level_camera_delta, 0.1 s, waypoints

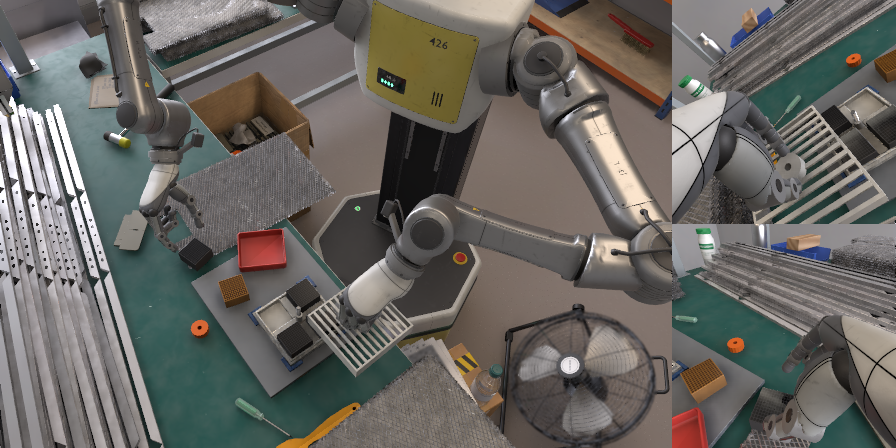R -283 941 635, 43 84 -33, -61 0 -79, 36, tips 13 15 134, 16 87 136, 7 47 80, -11 44 71. L 65 885 428, 0 100 0, 80 0 60, 16, tips 15 -28 134, 17 -72 135, 7 -48 68, -11 -47 60. Base. Camera 1026, 2 82 58, 100 -2 0

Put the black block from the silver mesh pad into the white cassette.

R494500505500499500499t500500500i500499500m500500500r500500499 L501500499500500501484t499483496i502517495m500501501r500501500 B501499500
